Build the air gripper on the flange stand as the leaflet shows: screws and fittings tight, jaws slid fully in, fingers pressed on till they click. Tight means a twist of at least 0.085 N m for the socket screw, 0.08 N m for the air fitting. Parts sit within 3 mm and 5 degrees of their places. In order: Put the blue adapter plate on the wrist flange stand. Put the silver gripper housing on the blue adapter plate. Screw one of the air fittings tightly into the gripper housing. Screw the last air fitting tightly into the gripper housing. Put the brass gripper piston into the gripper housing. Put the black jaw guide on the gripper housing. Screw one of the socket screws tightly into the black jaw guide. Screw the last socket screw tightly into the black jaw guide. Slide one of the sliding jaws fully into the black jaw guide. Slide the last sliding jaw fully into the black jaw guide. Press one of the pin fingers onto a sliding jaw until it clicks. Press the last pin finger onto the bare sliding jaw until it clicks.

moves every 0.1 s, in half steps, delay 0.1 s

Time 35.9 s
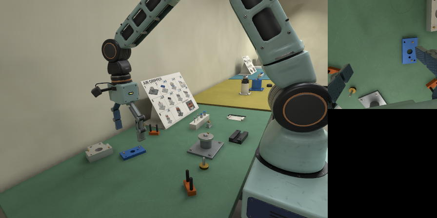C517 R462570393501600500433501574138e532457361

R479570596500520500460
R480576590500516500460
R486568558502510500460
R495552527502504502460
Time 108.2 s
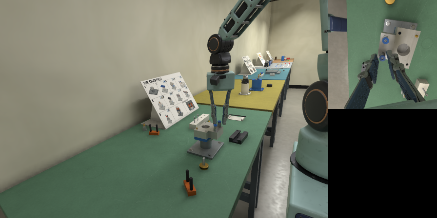C517 R547570413501600500401501516022e585448351

R500500500
hold
hold
hold
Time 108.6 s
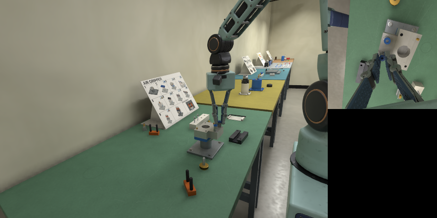C517 R547570413501600500401501512013e585448351

hold
hold
hold
R500500500500546500500
R500500500500594500500
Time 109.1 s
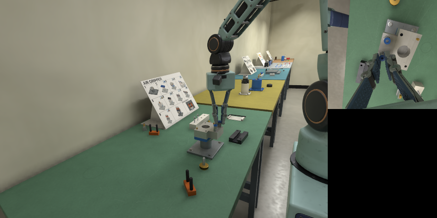C517 R547570413501600500401501512012e585448351

R500500498500610500500
R500500498500610500500
R500500498500612500500
R500500500500612500500
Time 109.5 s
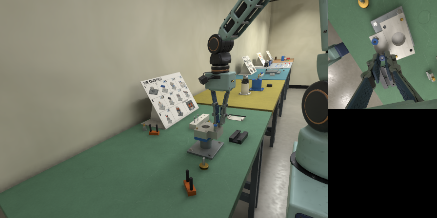C517 R548570413501600500437501578012e584448351

R500500498500610500500
R500502498500612500500
R500502498500612500500
R500502498500610500500
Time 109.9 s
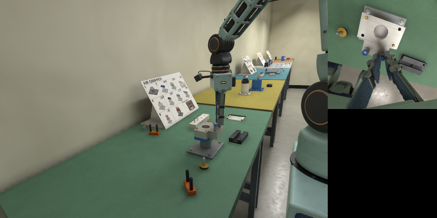C517 R549570413500600499507501600012e583448350

R500502500500612500500
R498502500498610500500
R498502500498612500500
R500502498500610500500
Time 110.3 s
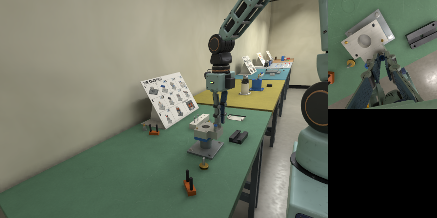C517 R549570411499600499585501552012e582448350

R500502498500610500500
R500502498500612500500
R500502500498612500500
R498500500498612500500
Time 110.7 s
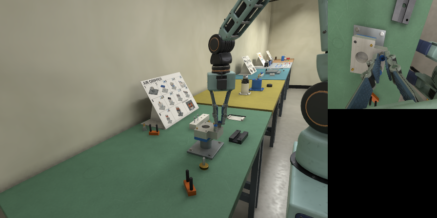C517 R549570410498600500596502472012e582448349

R500500500500612498500
R500500500500610500500
R500500500500612500500
R500500500500610500500e505500505
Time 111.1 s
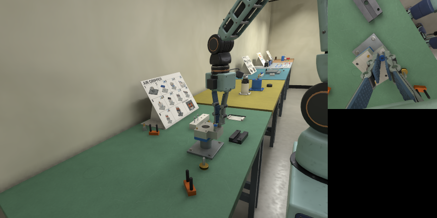C517 R547570410499600501542501409012e581448349

R500500500500612500500
R500502500500604500500
R498502500500564500500
R498502500500522500515
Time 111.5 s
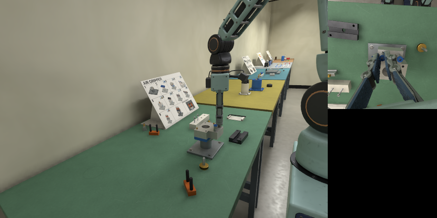C517 R547570411500600501470501405012e582448350

R498502500500504500510
R500500500
hold
hold
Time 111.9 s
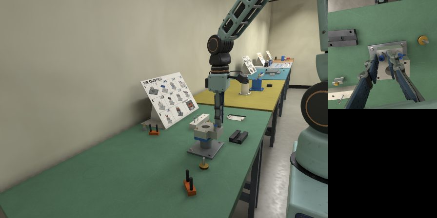C517 R546571411500600501452501412022e581448350

hold
R500500500500452500500
R500500500500404500500
R500500500500388500500
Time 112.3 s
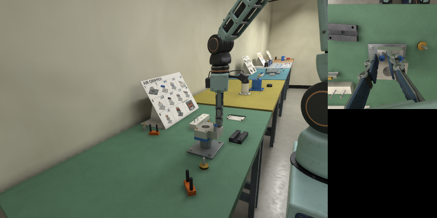C517 R547570411500600501476501403022e582448350

R500500502500390500500
R500500500500388500500
R500500500500388500500
R502500500500388500500
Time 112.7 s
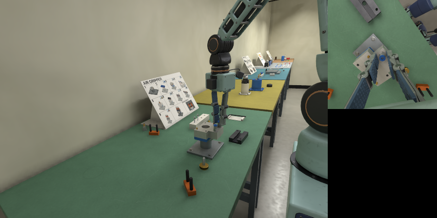C517 R548570410499600500557501418022e582448350

R502500500500390500500
R500502500500390500500
R500502500500388500500
R502500500500388500500
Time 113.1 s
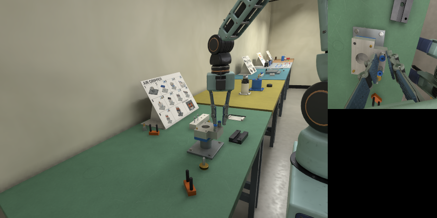C517 R549571411499600500599501488022e582448350

R502498500500390500500
R500498500500388500500
R500500502500390500500
R500500500500388500500
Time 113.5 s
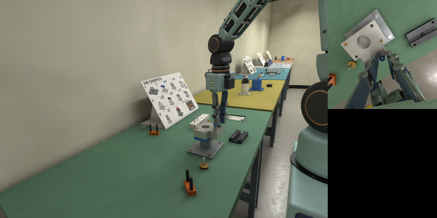C517 R549570412499600499575501566022e582448350

R500500500500388500500
R500502500500388500500e509502506
R500502500500390500500
R500500500500388500500
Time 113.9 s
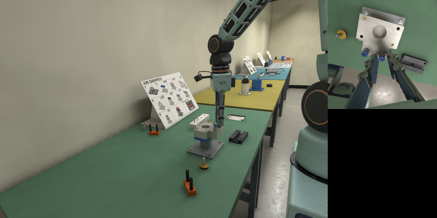C517 R549571413500600499500501600022e583448351

R498498500500390500500
R500500500500388500500
R502500500500388500500
R500500500500388500500
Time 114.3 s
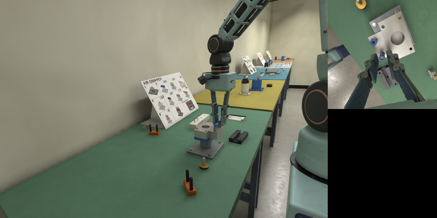C517 R548571413501600499425501566022e584448351

R500500500502398500500
R500500500500436500500
R500500500500478500478
hold
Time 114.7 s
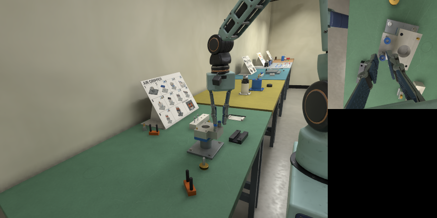C517 R547570413501600500401501513022e585448351

R500500500500500500500
hold
hold
hold
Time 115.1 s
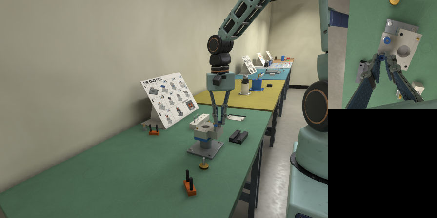C517 R547571413501600500401501512013e585448352

hold
hold
R500498498500548500500
R500500498500594500500
R500500498500608500500
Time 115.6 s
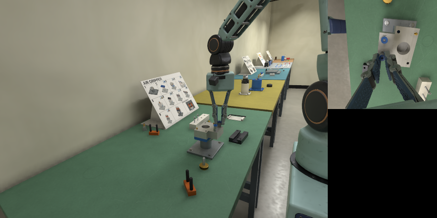C517 R547571413501600500407501536012e584448351

R500500498500612500500
R500500498500612500500
R500498498500610500500
R500500498500610500500
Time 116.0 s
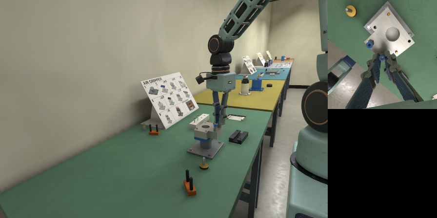C517 R548571413501600499465501594012e583448351

R498500498500610500500
R498500498500610500500
R498500498500612500500
R498500498500612500500
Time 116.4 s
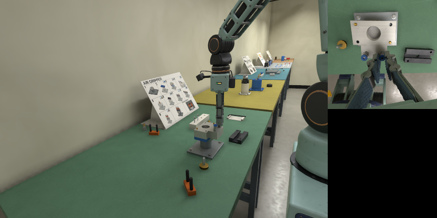C517 R549571412500600499546501589012e583448350

R498498498500612500500
R498498498500612500500
R500498498500612500500
R500498498500612500500
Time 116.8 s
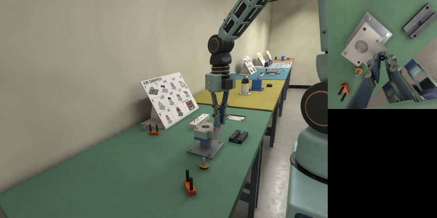C517 R549571411499600500597501523012e582448349

R500498498500610500500
R500498498500610500500e506500503
R500498498500612500500
R502498498498612502500
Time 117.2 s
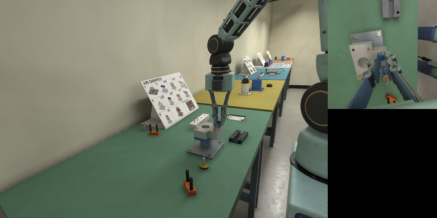C517 R548571410499600501582501443012e582448349

R502498500500610500500
R504498501500612500500
R502498498500614500500
R502498498498612500500
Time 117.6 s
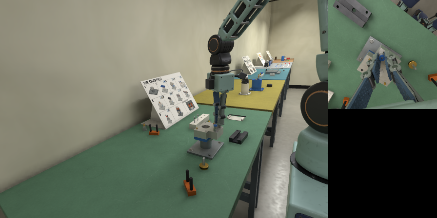C517 R547571410499600501512501401013e582448349

R502498498498606500500
R500498498500566500500
R500498500500524500500
hold
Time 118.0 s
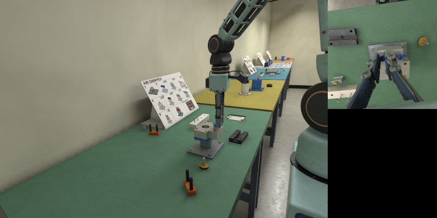C517 R547571411500600501454501411012e582448349

hold
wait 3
R498496500
hold
hold
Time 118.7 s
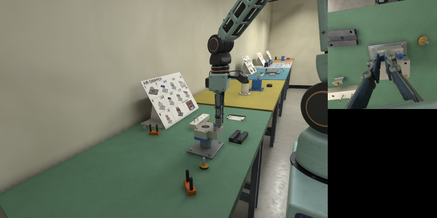C517 R546570411500600501453501412012e581448349

R500498500500500500514
R500498500500500500510
hold
hold
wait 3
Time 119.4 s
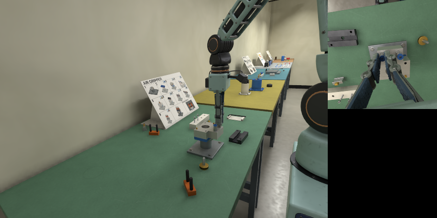C517 R546570411500600501453501412014e581448350

hold
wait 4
R500502498
hold
hold
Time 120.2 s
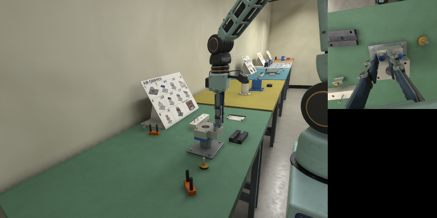C517 R547570411500600501453501412022e581448349

hold
R498482502
R493464496500496500500
R477460471500490500500
R460468445500482500514
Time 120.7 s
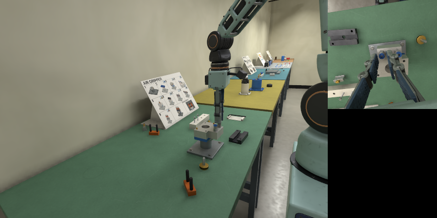C517 R546567411500600501454501411022e582447347

R444484422500472500500
R434506412500468500500
R435536416500466500500
R445562428498464500500
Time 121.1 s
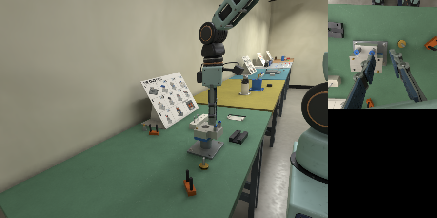C517 R535563395500600502471502404036e582447337

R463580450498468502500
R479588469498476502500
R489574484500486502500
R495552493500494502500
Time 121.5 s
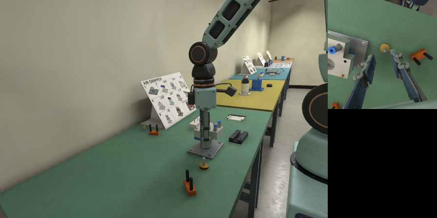C517 R526579383500600501494501400036e577448346

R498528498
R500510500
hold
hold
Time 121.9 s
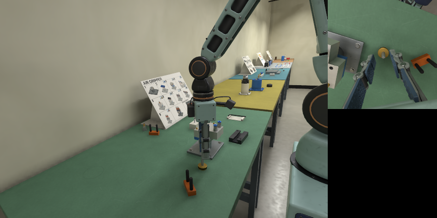C517 R525586382500600501497501400036e574449352

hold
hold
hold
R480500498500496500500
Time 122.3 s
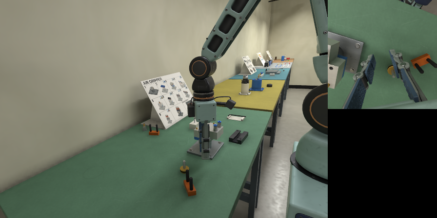C517 R525586382499600501497501400036e574449352

R460502496500490500500e487508526
R452502495500488500500
R458500494500490500500
R474498495
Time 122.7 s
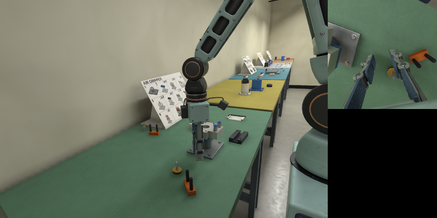C517 R519587381499600501502501400036e571451356

hold
R500500500
hold
hold
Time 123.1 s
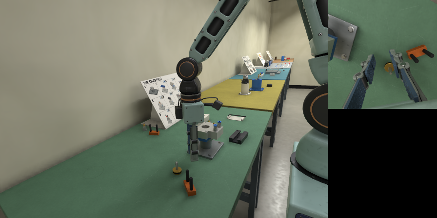C517 R515586381499600501505501400036e570451357

R484502497500496500500
R466504495500492500500
R451502492500490500500
R445500491500490500500
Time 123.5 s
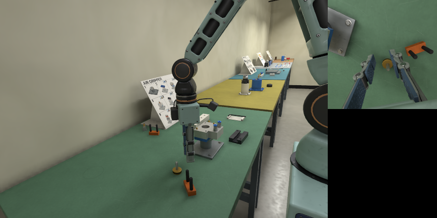C517 R510587380499600501509501400036e568452358

R451502492500490500500
R462502495500492502500
R482500499
hold
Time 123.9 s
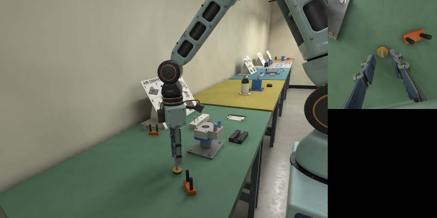C517 R501587378499600501515501401036e562455362

R500500500
hold
hold
R502492498500486500500
R505484495500466500500
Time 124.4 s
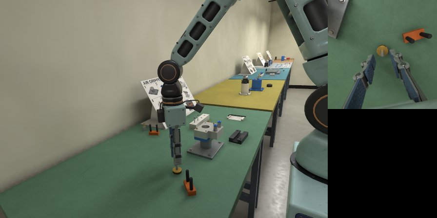C517 R501587378499600501515501401036e562455362

R508480491500438502500
R508482489500414502500e528494503
R511486488499398504500e529496508
R511490486499396504500e527496505
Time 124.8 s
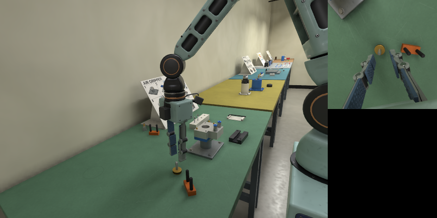C517 R503583376497600500564502423036e566453361

R512492482501394504500e526496505
R512494480501392504500
R514494482501392504500
R516496481501394504500
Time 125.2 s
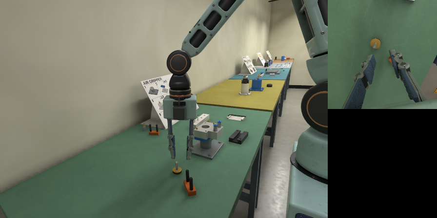C517 R507581373495600498600505495036e572452362

R514496480503394507500e528502516
R512498480503392507500e530504524
R512498482505394507500e529508528
R512500482505392507500e532512535
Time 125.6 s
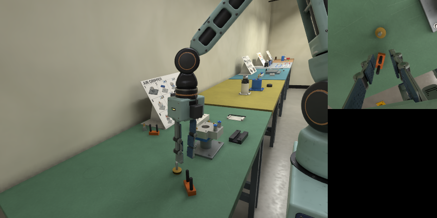C517 R510580369493600495572508569036e578452365

R514500482505392507500e534518545
R516502481507392507500e534524554
R514506482507396507500e532528557
R513512484507400507500e527534560
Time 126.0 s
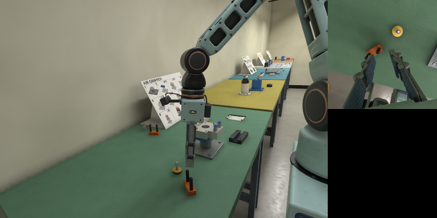C517 R513581366492599494499506600036e586456374

R509516487507418507500e516532552
R506518491505442505500
R504522493502470502500
R503522496
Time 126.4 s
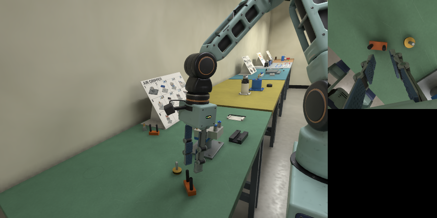C517 R514584364490599493447501584036e590462384

R502514500500500500500
R500504500
hold
hold
hold
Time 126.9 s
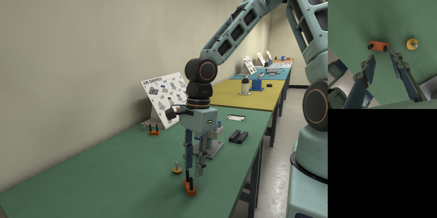C517 R514587364490599493445501584036e588463386

R494484509500498498500
R488468522503498494500
R468468547506496491500
R453478564508494489500
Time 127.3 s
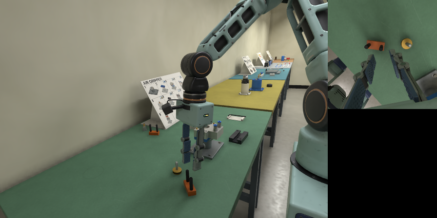C517 R512582367493600495445501583036e589463386

R452500566508494489500
R463520556506494491500
R477532532e462528527
R491532513502498498500e478518516
